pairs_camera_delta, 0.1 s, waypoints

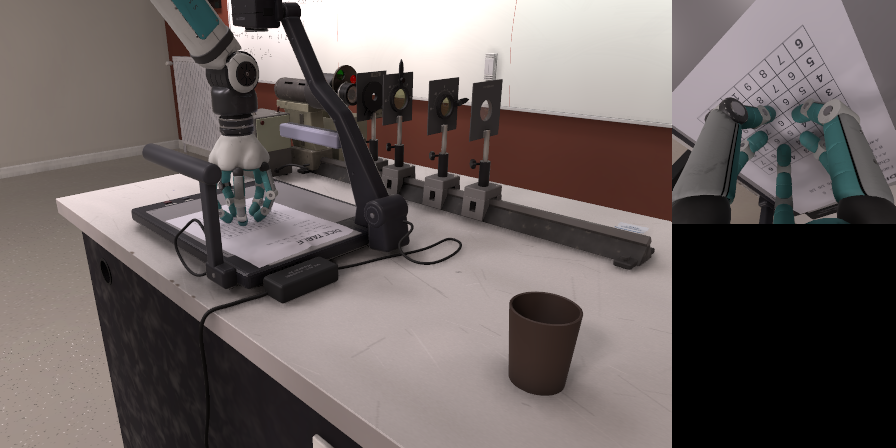R -171 -20 1002, 1 94 35, 67 25 -70, 40, tips 0 -28 147, 27 -9 146, 16 22 146, -16 22 146, -26 -9 146. Camera 379, -2 -94 -35

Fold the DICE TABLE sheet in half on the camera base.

position x=+33 y=+14 z=-34 rotation rx=-0.4 ry=-0.8 rz=-0.5 grip=+1 thumb thumb_x=+0 thumb_y=+0 thumb_z=+0 index index_x=+0 index_y=+1 index_z=+0 middle middle_x=+0 middle_y=+1 middle_z=+0 ring ring_x=+0 ring_y=+1 ring_z=+0 little little_x=+0 little_y=+1 little_z=+0
